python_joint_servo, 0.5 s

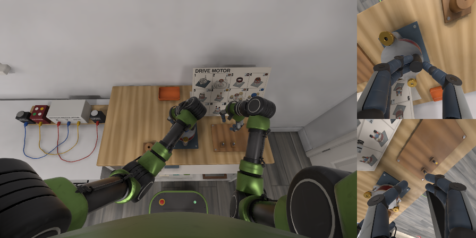R joints 12 -4 116 33 -89 128, 470 -246 1054, 0 0 -100, -70 -72 0, 35, tips 0 -27 146, 12 26 147, -12 26 147. L joints -38 14 85 -41 -104 -86, 487 1 994, 1 1 -100, 43 90 1, 18, tips 0 19 145, 12 -16 147, -12 -17 146. Torso joints 816. Base. Head 0 62. Camera 99 -1 1803, 47 0 -88, 0 -100 0
right.servo_j([0.218, -0.063, 2.028, 0.577, -1.548, 2.236])
right.gripper.move(0.035)
right.move_thumb(0.000, -0.027, 0.146)
right.move_index(0.012, 0.026, 0.147)
right.move_middle(-0.012, 0.026, 0.147)
left.servo_j([-0.655, 0.238, 1.483, -0.721, -1.823, -1.507])
left.gripper.move(0.018)
left.move_thumb(0.000, 0.019, 0.145)
left.move_index(0.012, -0.016, 0.147)
left.move_middle(-0.012, -0.017, 0.146)
torso.move(0.816)
base.move(0.000, 0.000, 0.000)
head.move(-0.001, 1.082)

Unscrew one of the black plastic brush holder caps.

right.servo_j([0.218, -0.062, 2.027, 0.577, -1.547, 2.236])
left.servo_j([-0.655, 0.240, 1.480, -0.721, -1.821, -1.505])
left.gripper.move(0.026)
left.move_thumb(0.000, 0.024, 0.146)
left.move_index(0.012, -0.019, 0.147)
left.move_middle(-0.012, -0.020, 0.147)
